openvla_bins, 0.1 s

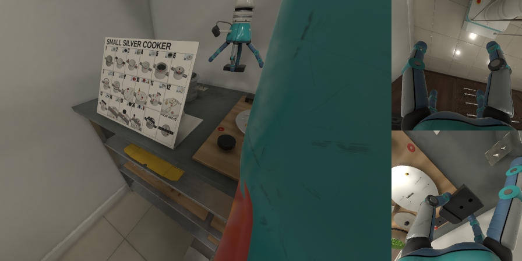R 147 -246 498, 0 79 61, 46 -55 70, 48, tips 0 -22 127, 98 0 106, 0 39 125, -94 0 109. L -342 239 -108, 0 79 61, 87 -31 40, 126, tips 0 73 123, 73 0 123, 0 -73 123, -73 0 123. Base. Head -60 38. Camera 292, 0 -79 -62

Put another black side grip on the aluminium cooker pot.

128 128 128 128 128 128 68 128 128 128 128 128 128 128 128 128 128 128 128 128 128 128 128 128 128 255 128 128 128 128 128 128 128 128 128 128 128 128 147 128 128 128 128
